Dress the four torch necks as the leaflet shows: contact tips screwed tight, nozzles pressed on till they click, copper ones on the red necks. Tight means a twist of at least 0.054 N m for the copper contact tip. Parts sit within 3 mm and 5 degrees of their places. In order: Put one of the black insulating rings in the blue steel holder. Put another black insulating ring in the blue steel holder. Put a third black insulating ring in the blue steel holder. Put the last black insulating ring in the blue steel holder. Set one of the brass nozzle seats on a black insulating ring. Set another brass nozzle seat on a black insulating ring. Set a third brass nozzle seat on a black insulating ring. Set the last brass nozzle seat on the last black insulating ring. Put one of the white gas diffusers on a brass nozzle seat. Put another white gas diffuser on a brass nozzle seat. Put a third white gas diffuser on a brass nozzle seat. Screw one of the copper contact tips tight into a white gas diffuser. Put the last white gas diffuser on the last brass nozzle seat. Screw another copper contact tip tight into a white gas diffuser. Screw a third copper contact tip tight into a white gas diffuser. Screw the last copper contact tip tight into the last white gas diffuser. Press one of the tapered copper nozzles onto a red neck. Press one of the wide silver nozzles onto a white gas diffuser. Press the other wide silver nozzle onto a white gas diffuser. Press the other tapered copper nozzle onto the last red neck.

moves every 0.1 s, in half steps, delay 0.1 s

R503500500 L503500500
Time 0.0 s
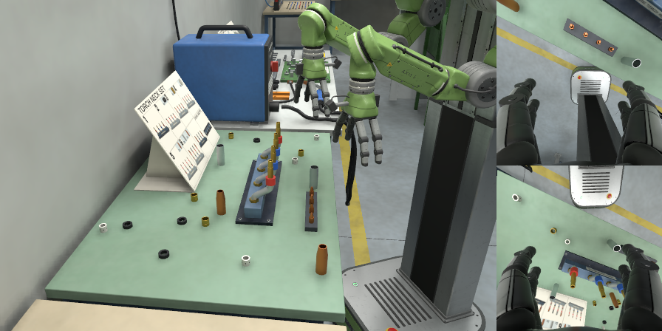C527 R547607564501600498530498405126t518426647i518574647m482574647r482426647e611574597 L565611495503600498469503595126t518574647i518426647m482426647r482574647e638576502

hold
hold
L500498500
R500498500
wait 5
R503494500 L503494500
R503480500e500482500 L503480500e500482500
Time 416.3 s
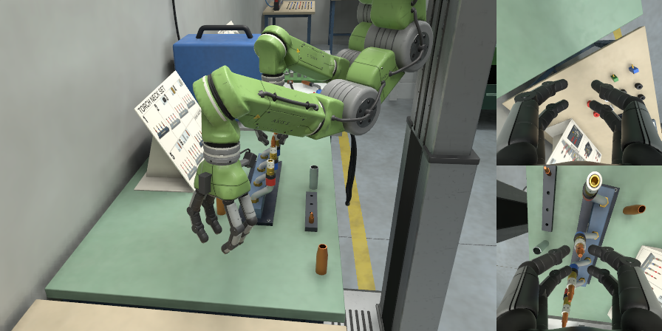C527 R513615523499600499402499479026t518479647i518521646m482521646r482479646e576577562 L485610406491599494580503440034t518525647i518475646m482475646r482525646e549571453

R492498499498434501500e496482498
R493498497498432501500
R495498496500432500500
R497496495500432500500
R495498493498432501500
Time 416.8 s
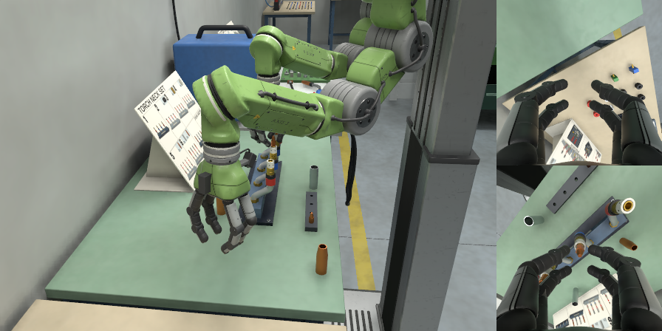C527 R511615521500600499434499425026t518479647i518521646m482521646r482479646e574573561 L485610406491599494580503440034t518525647i518475646m482475646r482525646e549570453

R495500493498432501500
R497500492501432502500
R500498493501432502500
R500500493500432500500
R501500492500432500500
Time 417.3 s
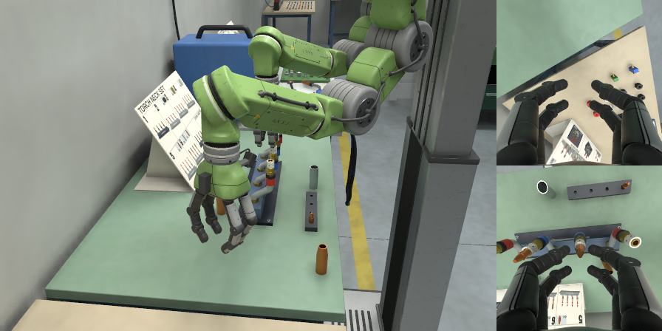C527 R510615518501600499493499400026t518479647i518521646m482521646r482479646e573571560 L485610406491599494580503440034t518525647i518475646m482475646r482525646e549570453

R503498491500432500500
R503498491500432500500
R501498492498432501500
R504498492498432501500e500484500
R507496493500432500500
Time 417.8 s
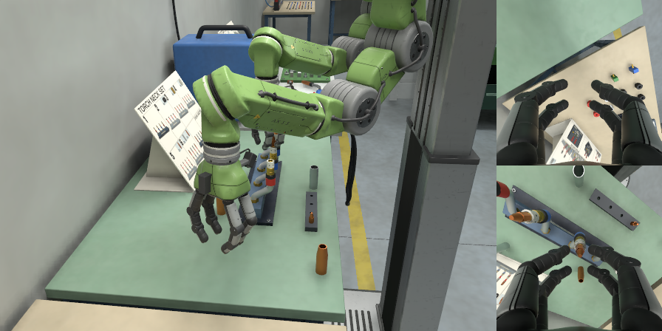C527 R511615515501600499555498417026t518479647i518521646m482521646r482479646e573568559 L485610406491599494580503440034t518525647i518475646m482475646r482525646e549571453

R510498493500434500500
R511500495500432500500
R512500496500432500500
R512498496500432500500
R512498496500432500500
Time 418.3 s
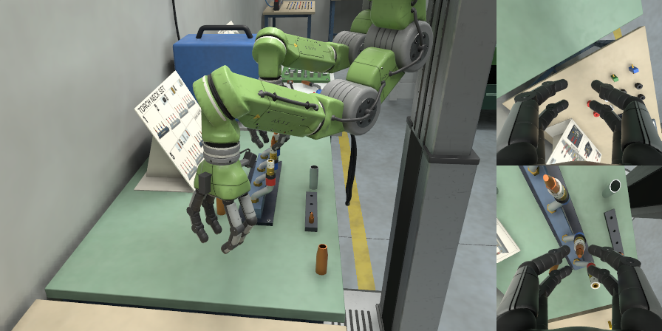C527 R514615514502600500594498466026t518479647i518521646m482521646r482479646e574565560 L485610406491599494580503440034t518525647i518475646m482475646r482525646e548570453

R512498499498432501500
R513500501500432500500
R513500501500434500500
R514500502500432500500
R512500504500432500500
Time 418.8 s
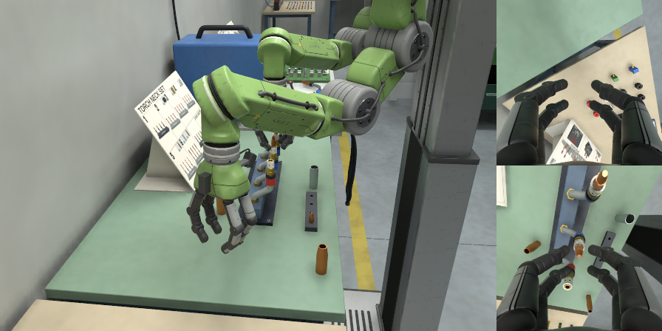C527 R517615514501600501595498530026t518479647i518521646m482521646r482479646e576563561 L485610406491599494580503440034t518525647i518475646m482475646r482525646e548570453

R512500506500434500500
R512500506500440500500e509500506
R512500506500448500500e506504505
R508500504500460500500
R505500504500472500500
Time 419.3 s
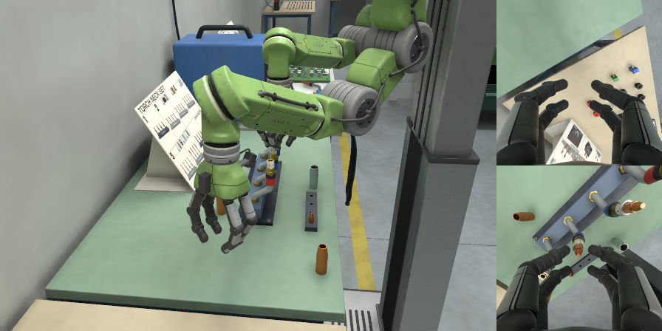C527 R519615516501600502568498573026t518479647i518521646m482521646r482479646e578562563 L485610406491599494580503440034t518525647i518475646m482475646r482525646e548571453

R505500504500486500500
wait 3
R503500500
R504500499
R505500497
Rt500504499i500498500m500498500r500502500
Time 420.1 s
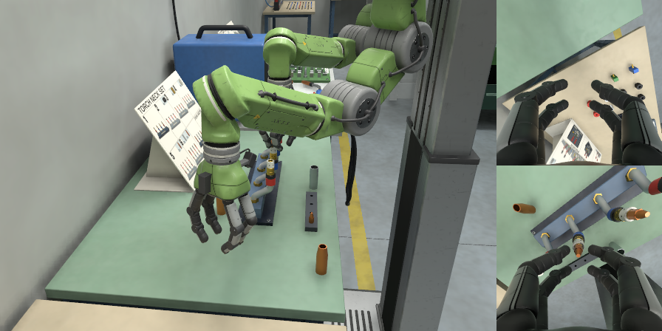C527 R519615516501600502563498577026t518479647i518521646m482521646r482479646e578562563 L485610406491599494580503440034t518525647i518475646m482475646r482525646e548571453

R503498500t500506499i500496500m500496500r500504500
Rr500504500
Rt500504500i500496500m500496500r500504500
Rt500504500i500496500m500496500r500504500
Ri500496500m500496500r500504500
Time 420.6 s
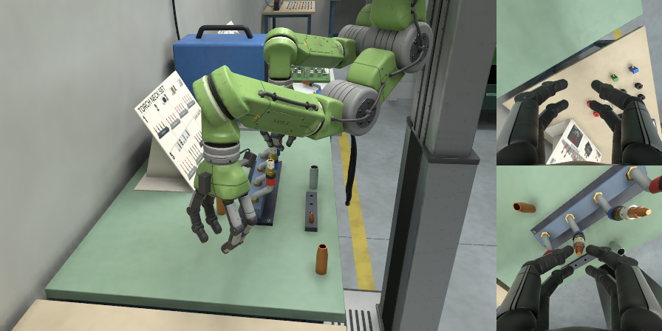C527 R519615515501600502563498577015t518486646i518517646m482516646r482484646e578562563 L485610406491599494580503440034t518525647i518475646m482475646r482525646e548571453

Rt500504500i500496500m500496500r500504500
Rt500499500i500496500m500496500r500504500
Ri500496500m500496500r500504500
Ri500501500m500496500r500505500
Ri500501500m500496500r500505500
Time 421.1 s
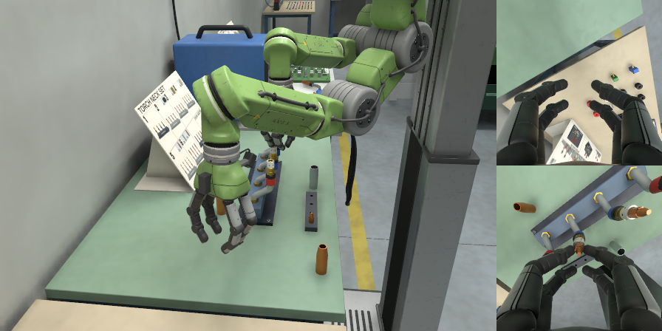C527 R519615516501600502563498577010t518487646i518513647m482511646r482489646e578562563 L485610406491599494580503440034t518525647i518475646m482475646r482525646e548571453

Rm500496500r500505500
Rm500496500r500504500
Rt500503499i500495498m500496498r500505498
Rt500512495i500482492m500484491r500516491
R502498499498506501500t500504501i500495500m500497500r500502500
R500498497498514501500t500503499i500494498m500494498r500507497
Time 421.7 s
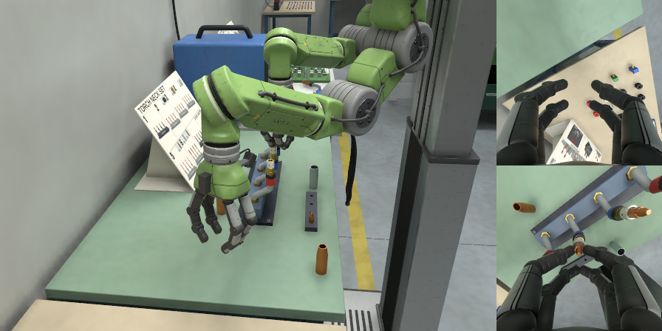C527 R519615515501600502564498577007t518489645i518511646m482506645r482495646e578562563 L485610406491599494580503440034t518525647i518475646m482475646r482525646e548571453

R500498497500522500500t500510495i500482492m500482491r500518491
R500500500500530500500t500518490i500470483m500471482r500530481
R499500498500538500500t500519489i500470482m500470480r500531480
R496498498500542500500t500520489i500470483m500470481r500531480
R496498498500544500500i500471483
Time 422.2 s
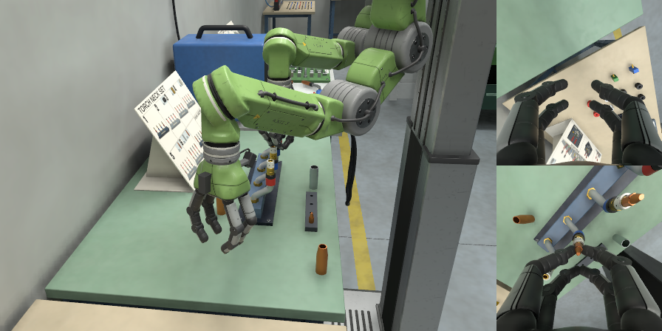C527 R519615514501600502582498557005t518489645i518510646m482505646r482496646e577563562 L485610406491599494580503440034t518525647i518475646m482475646r482525646e548571453

R494498499500544500500
R496498501500544500500
R496498501500544500500
R494498502500546500500
R495496503500546500500
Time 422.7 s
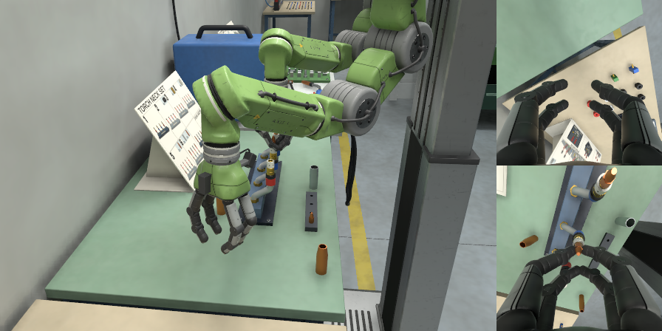C527 R517615513502600501598498519005t518489645i518510646m482505646r482496646e575566560 L485610406491599494580503440034t518525647i518475646m482475646r482525646e548571453

R498498504501544502500
R498498504501544502500
R498498504500544500500
R499498506500544500500
R499500506500544500500
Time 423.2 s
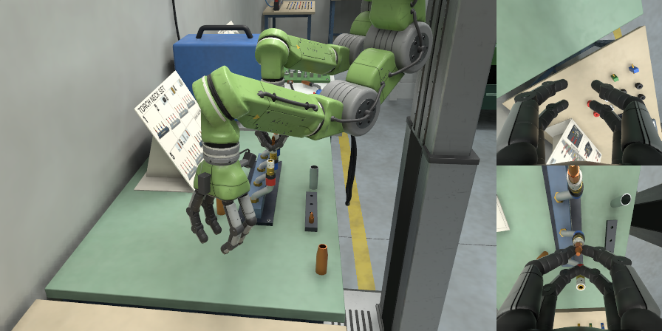C527 R514615513502600500597498477005t518489646i518510646m482505646r482496646e574568559 L485610406491599494580503440034t518525647i518475646m482475646r482525646e549571453

R499500506500544500500
R500498507500546500500
R501498509500546500500
R502500510500544500500
R504500509500544500500
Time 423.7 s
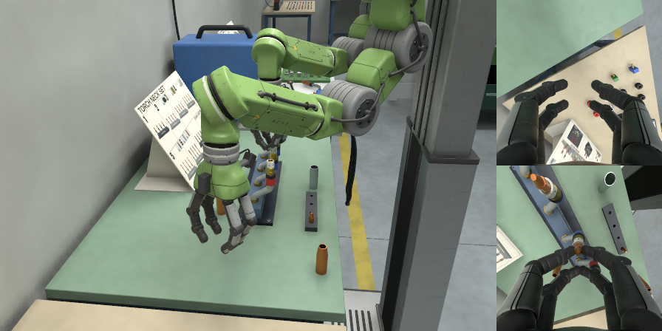C527 R512615513501600499579498439005t518489646i518510646m482505646r482496646e573570559 L484610406491599494580503440034t518525647i518475646m482475646r482525646e549571453

R504498509500544500500
R505498511500544497500
R507500510500546497500
R507498510500546500500
R508498509500544500500e501500502
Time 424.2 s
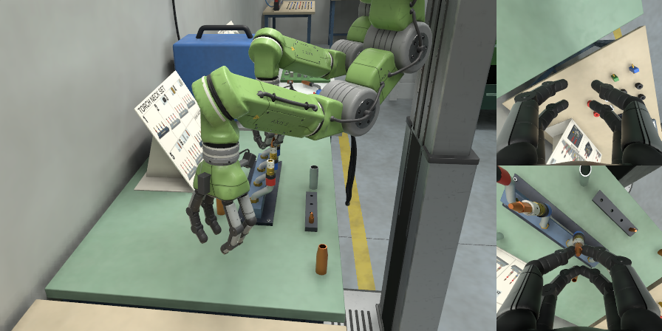C527 R511615515501600499547498412005t518489646i518510646m482505646r482496646e573572559 L484610406491599494580503440034t518525647i518475646m482475646r482525646e549571453

R510500510499544498500e501498502
R510500510499544498500
R511500509502544499500
R511498509502544499500
R512498511499544498500t501521489i499472483
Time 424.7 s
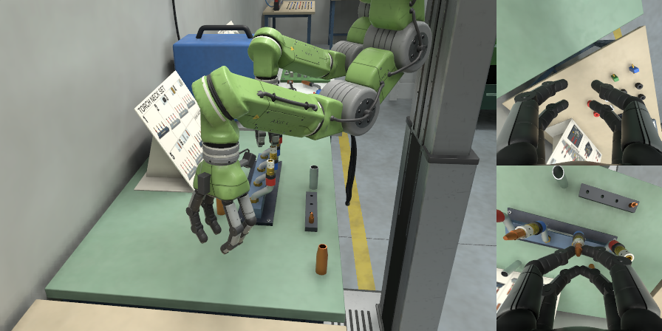C527 R510615517500600499507499400005t517489645i518510646m482505646r482496646e573573560 L484610406491599494580503440034t518525647i518475646m482475646r482525646e549571453

R514500510499544498500i499471483
R513500508500544497500i499471483
R515500507500544497500i498471483
R515500507499544498500i498471483
R516498506499544498500t501520490i498470483
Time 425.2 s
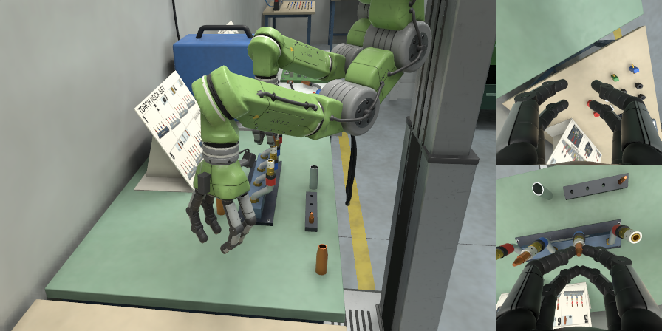C527 R510615519499600499465498406005t517490645i518511646m482505646r482496646e574575560 L484610407491599494580503440034t518525647i518475646m482475646r482525646e549571453

R518498505499544498500i498470483
R517498503499544498500i498470482
R516498501499542498500i498470482
R516500501499542498500i498470482
R517500500499544498500i498470482
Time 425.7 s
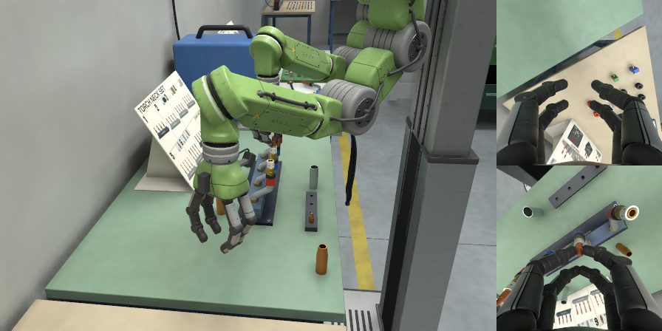C527 R510615521498600499430498429005t517490645i518511646m482505646r482496646e575577561 L484610407491599494580503440034t518525647i518475646m482475646r482525646e549571453

R516500499499540498500i498470482e504498502
R515500497499532498500t502519490i498469482e504492502
R514500495499524498500i498469482
R513500494499516498500i497469482
R511500495499508498500i497469482
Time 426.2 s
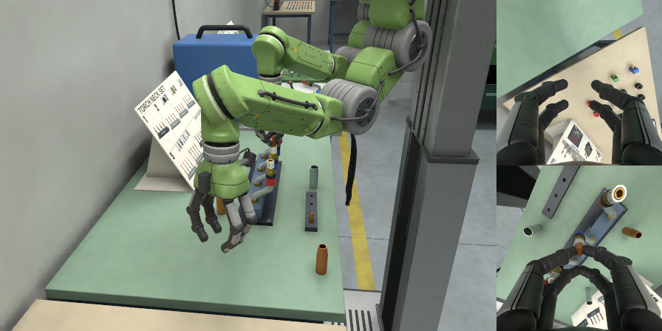C527 R512615522498600499411498454005t518490645i518511646m482505646r482496646e576577561 L485610407491599494580503440034t518525647i518475646m482475646r482525646e549571453

Ri497469482
R510500493i497470482
Ri497469482
Rt501514493i498476488m500476487r500524487
Rt500505498i499491497m500491496r500509496
Rt500499500i500501500m500501500r500499500
Rt500499500i500501500m500501500
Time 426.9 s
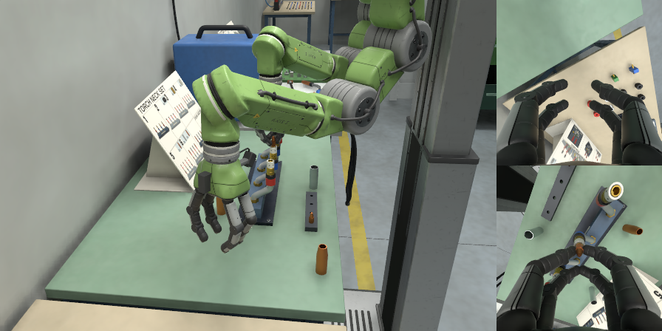C527 R512615522498600499410498457007t518489646i518513647m482507646r482495647e576577562 L485610407491599494580503440034t518525647i518475646m482475646r482525646e549571453

Rt500498500i500501500m500501500r500499500
Rt500498499i500501499m500502499r500498499
Rt500494500i500504499m500507499r500493499
R502500503500500500500t500493501i500507500m500510500r500488500
R502500503t501495501i500505500m500509501
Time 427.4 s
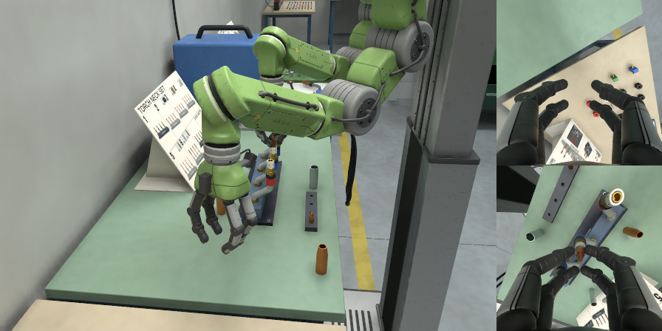C527 R513616521499600499410498456018t518484646i518517646m482513646r482488646e576577561 L485610406491599494580503440034t518525647i518475646m482475646r482525646e549571453

Ri500502500m500506501
hold
R501498502500496500500i500499500
R501498502500492500500
R500498503500488500500
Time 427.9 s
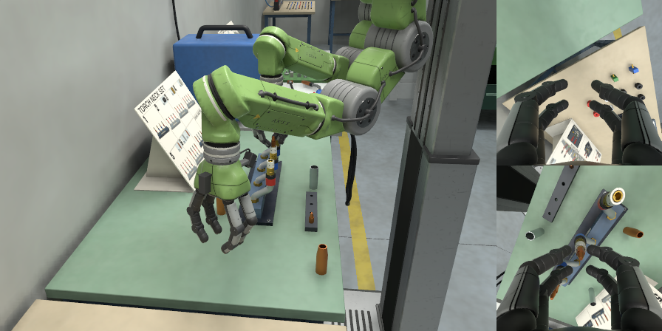C527 R513615521499600499411498454022t519481646i518519646m482518647r482481647e576577561 L485610406491599494580503440034t518525647i518475646m482475646r482525646e549571453

R500498503500484500500
R498498501500480500500
R497500500500476500500
R497500500500478500500
R498498501498482501500
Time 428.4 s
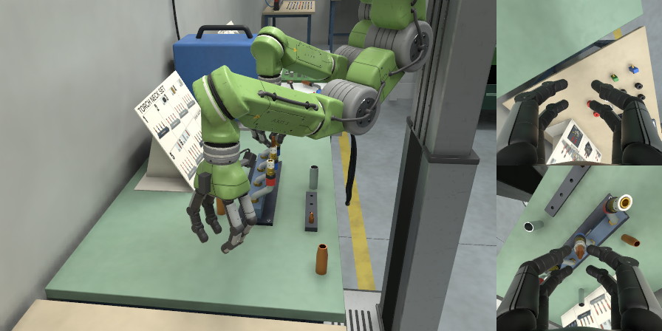C527 R512616521500600499422499438021t519481646i518519646m482519647r482481647e575576561 L485610406491599494580503440034t518525647i518475646m482475646r482525646e549571453

R500498503498486501500
R501498502500490500500
R501498502
hold
hold
hold
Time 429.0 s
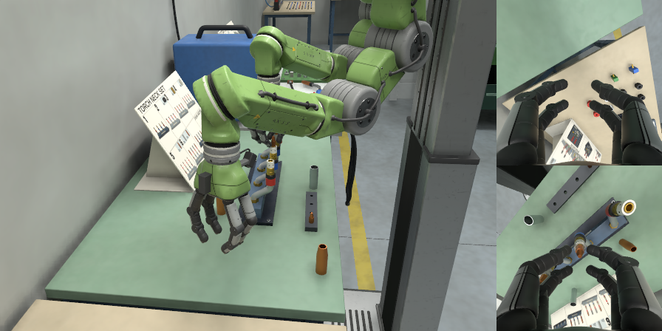C527 R511615521500600498426499432021t519481646i518519646m482519647r482481647e574575561 L485610406491599494580503440034t518525647i518475646m482475646r482525646e548571453

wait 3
Rt500502500i500498500m500497500r500503500
Rt500504500i500496500m500495500r500505500
Ri500496500
Rt500504500i500496500m500495500r500505500
Rt500504500i500496500m500495500r500505500
Rt500504500i500496500m500495500r500505500
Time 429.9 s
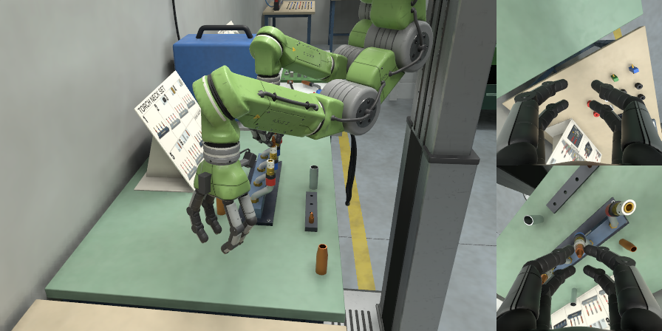C527 R511615521500600498426499432011t519487646i518515646m482512647r482487647e574575561 L485610406491599494580503440034t518525647i518475646m482475646r482525646e549571453

Rt500504500i500498500m500495500r500505500
Rt500504500i500501500m500495500r500505500
Rt500499500m500495500r500505500
Rt500506497i500490496m500492496r500508496
Rt500518491i500471486m500475485r500525485
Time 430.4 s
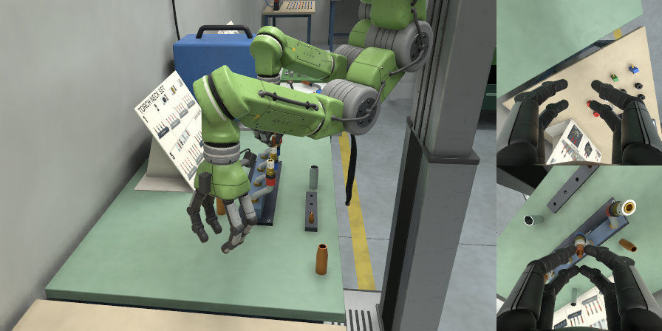C527 R511615521500600498426499432008t519490646i518514646m482506646r482494646e574575561 L485610406491599494580503440034t518525647i518475646m482475646r482525646e549571453

Rt500529482i500458472m500462470r500538470
Rt500531479i500456468m500460467r500540467
Rt499531479
hold
R502498503500502500500t499530480
R502498503500504500500
R502498503500508500500
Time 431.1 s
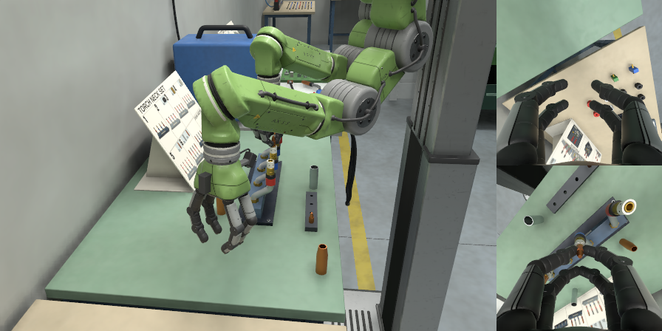C527 R511616521500600499425499434004t519491645i518512646m482504645r482495645e575576561 L485610406491599494580503440034t518525647i518475646m482475646r482525646e549570453

R502498503500512500500
R502498503498516501500
R503498505500518503500
R503498505501518502500
R502498503500518500500
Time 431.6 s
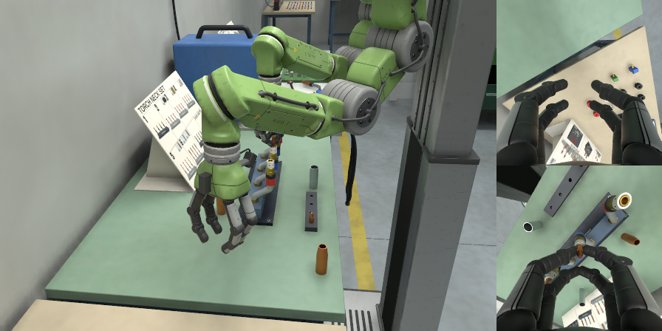C527 R512616521498600499417498445004t518491645i518512646m482504645r482495645e575577561 L485610406491599494580503440034t518525647i518475646m482475646r482525646e549570453

R503496505500520500500
R503496505500520500500
R503498505500518500500
R503498505500516500500
R502498503500512500500
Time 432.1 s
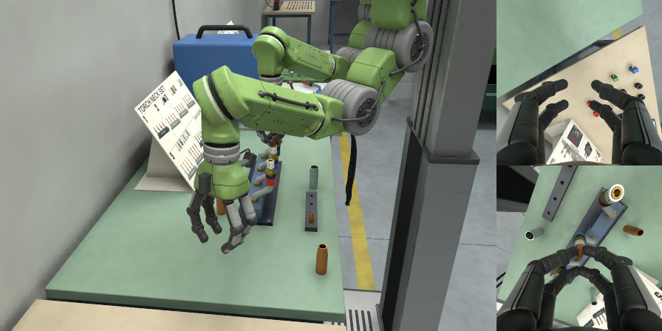C527 R512616522499600499409498459004t517491645i518512646m482504645r482495645e575577561 L485610406491599494580503440034t518525647i518475646m482475646r482525646e549570453

R502498503500508500500
hold
hold
R501496504500504500500
R501496504500508500500
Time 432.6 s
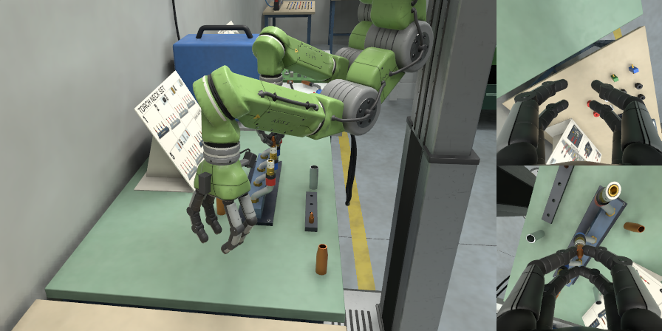C527 R512615522499600499407499463004t517491645i518512646m482504645r482495645e575577561 L485610406491599494580503440034t518525647i518475646m482475646r482525646e549571453

R502498503498512501500t502530480i499457468
R502498503498514501500i499457468e504494502
R503498505500518500500i498457468e504490502
R503498505500520500500i498457468e503494500
R503496505500518500500i498457468
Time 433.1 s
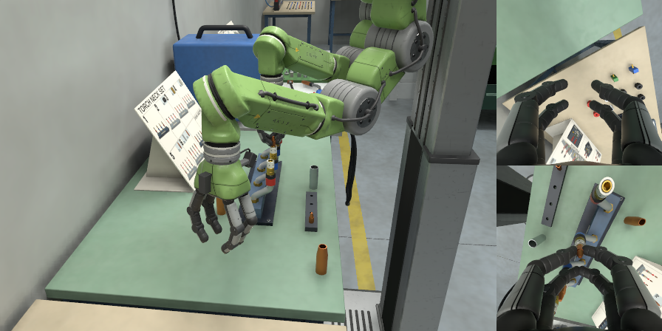C527 R513616522499600499403499476004t518491645i518512646m482504645r482495645e576576562 L485610406491599494580503440034t518525647i518475646m482475646r482525646e548570453

R503496505500518500500i498457468
R503496505500514500500i498457468
R502496503500510500500i498457468
R502498503i498457468
Ri498457468
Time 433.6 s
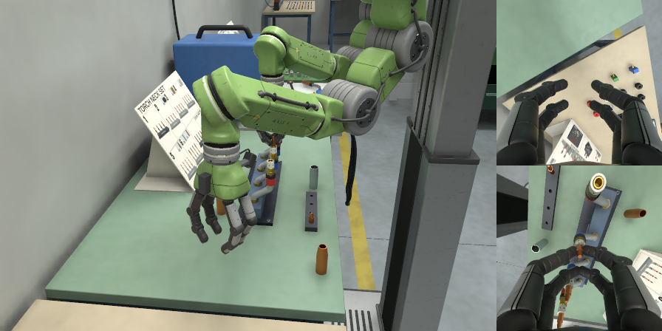C527 R513615522499600500401499485004t517491645i518512646m482504645r482495645e576577562 L485610406491599494580503440034t518525647i518475646m482475646r482525646e549570453

Ri498457468
Ri498457468
Ri498457468
R502498503498504501500i497457468
R502498503498506501500i497457468
R504498502500510500500i497457468
R504498502500512500500i497457468
R504498502500512500500t502530481i497456468
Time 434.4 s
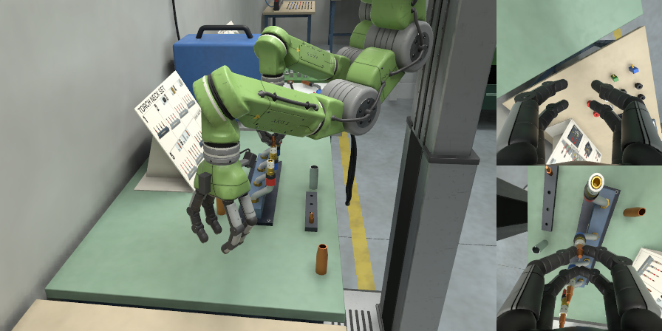C527 R514616522499600499401499490004t517491645i518512646m482504645r482495645e577577562 L485610406491599494580503440034t518525647i518475646m482475646r482525646e549570453

R504498502500512500500i497457468
R502498503500510500500i497457468
R503498505500508500500i497457468
Ri496457468
R502498503i496456468
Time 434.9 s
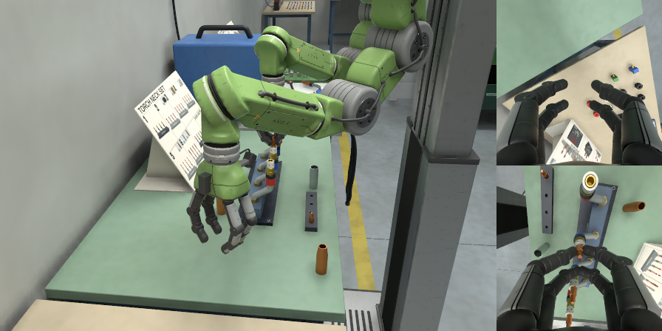C527 R514615523499600500400499497005t517491645i518512646m482504645r482495645e577577562 L485610406491599494580503440034t518525647i518475646m482475646r482525646e549571453

Rt503530480i496457468
Ri496457468
Rt502524486i497465478m500468478r500532478
Rt501509496i499487494m500488494r500512494
Rt500499500i500500501m500501500r500499500
Rt500499500i500501500
Rt500498500i500501500m500501500r500499500
R504500502500502500500t500498499i500501499m500501499r500499499
Rt501495500i500505499m500507500r500493500
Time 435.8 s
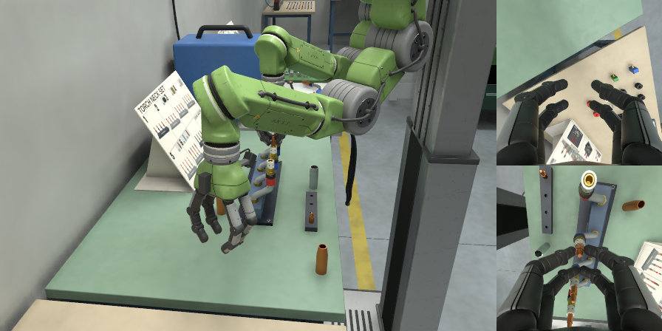C527 R514615523499600500400499498011t517488646i518515647m482507645r482493646e577577562 L485610407491599494580503440034t518525647i518475646m482475646r482525646e548571453

Rt501491501i500509500m500512501r500488501
Rt501493501i500509500m500512501r500488501
Ri500504500r500492501
Rt501499500i500499500
Rt501499500
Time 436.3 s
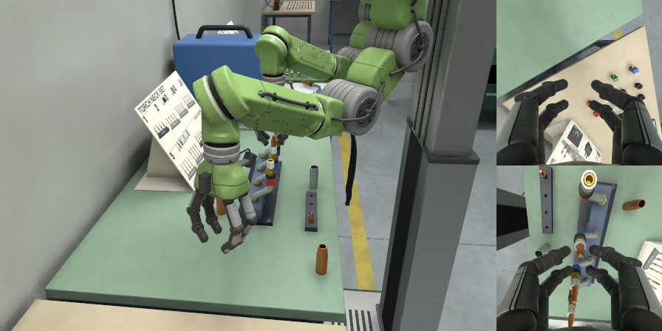C527 R514615523499600500400499498027t518480647i518523646m482519646r482481646e577577562 L485610406491599494580503440034t518525647i518475646m482475646r482525646e549571453

Rr500499500
hold
Rm500501501
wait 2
R503488500
R503478500
R504470502500498500500
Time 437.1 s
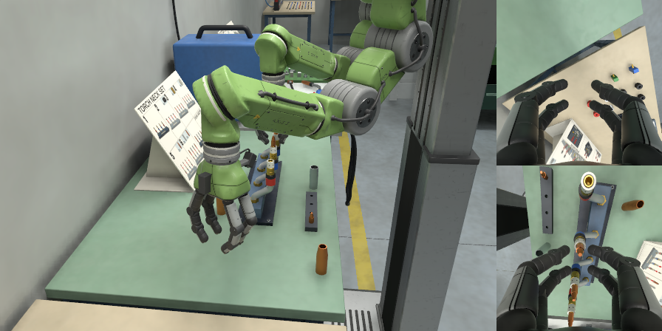C527 R514613523499600500400499498026t519479647i518521646m482521647r482479646e576576562 L485610406491599494580503440034t518525647i518475646m482475646r482525646e548570453

R504466502500492500500
R503464500500470500500e503458500
R504464499500448500500e505444504
R507468493500438500500e507450503
R512476486500438500500e504466502
